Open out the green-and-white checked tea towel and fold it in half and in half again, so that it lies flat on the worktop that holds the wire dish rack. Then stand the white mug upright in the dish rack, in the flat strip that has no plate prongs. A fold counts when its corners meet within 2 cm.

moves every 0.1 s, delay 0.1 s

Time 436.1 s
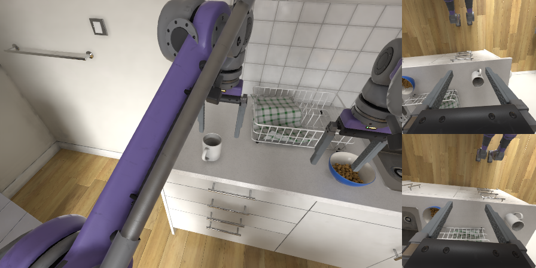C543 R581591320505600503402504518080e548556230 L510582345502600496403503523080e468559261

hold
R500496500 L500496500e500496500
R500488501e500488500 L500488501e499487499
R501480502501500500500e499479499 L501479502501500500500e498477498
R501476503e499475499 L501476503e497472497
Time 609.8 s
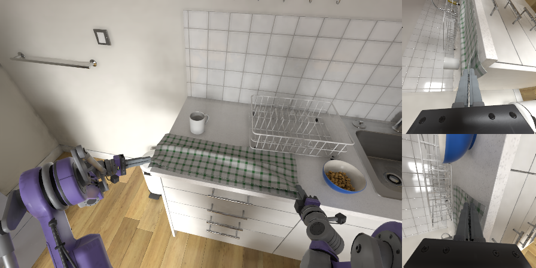C543 R599668354512540591495592460002e564564262 L439672387586523546493594466002e429585302

hold
hold
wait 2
R500497500 L500497500
R500494500 L500494500499500500500
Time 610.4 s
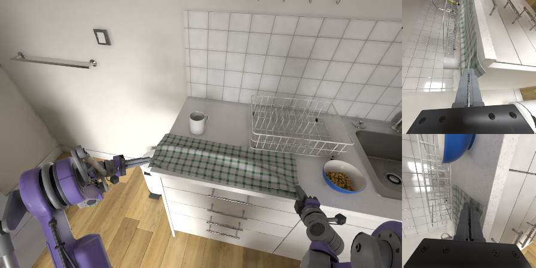C543 R599669354512541591495591460002e565564262 L439672387586523546493594466002e428585302

R500491500 L500491500498500500500
R501490501500500500500 L501488501498500500500
R501488502 L501486502497500501500
R501487503499500500500 L500485502497500501500
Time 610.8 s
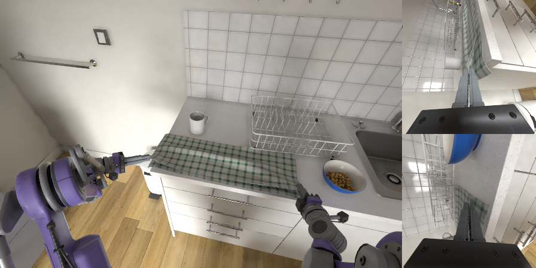C543 R599665354512541590495591459002e562562258 L439667387586525545493593464002e430582300

R501486504 L500484503497500501500
R501485505499500501500 L501483504497500500500
R501484507498500501500 L502483506497499500500
R502483507498500501500 L501483507497499501500
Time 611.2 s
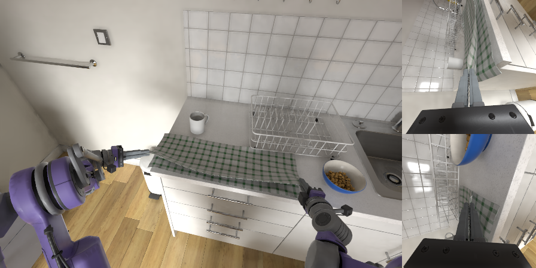C543 R600659356511543589494590457002e558559251 L440660388586528543492591459002e433578297

R502486506498500500500 L501487505497500501500
R501492503499500500500 L501493503497500500500
R500500499 L500501500500500500500
R500507496502500500500 L499507496503500499500
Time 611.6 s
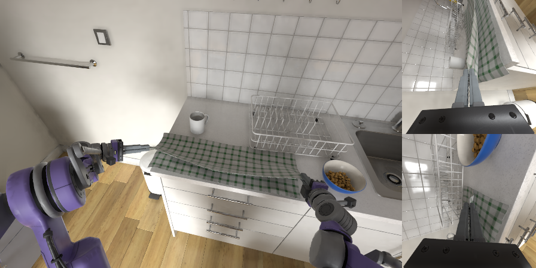C543 R600654358511546588493589455002e555557246 L440656390585530542491589455002e435575295

R499513493503500499500 L498512493504500499500
R498517492 L498515492504500499500
R498517493501500500500 L498516493504500499500
R499516495502500500500 L499516494504500499500
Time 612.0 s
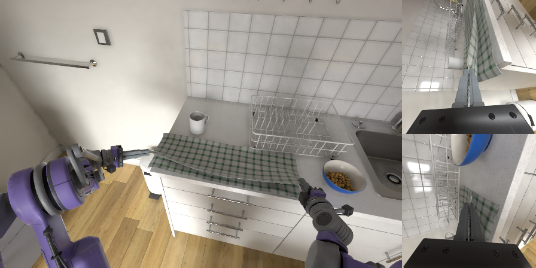C543 R600660355512543590494590458002e558559250 L439661387586527544492591460002e433577296

R499514495 L499515495503500500500
R499513496 L500515496503500500500
R500511496501500500500 L500514497
R500510497 L499512498502501499500
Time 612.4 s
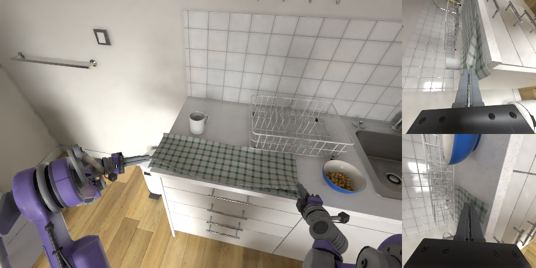C543 R599666353512541590494591459002e562562257 L439668385586524546493593465002e430581299

R499507498 L499509499
R499505499 L499507499501500500500
L500504500
L500501500
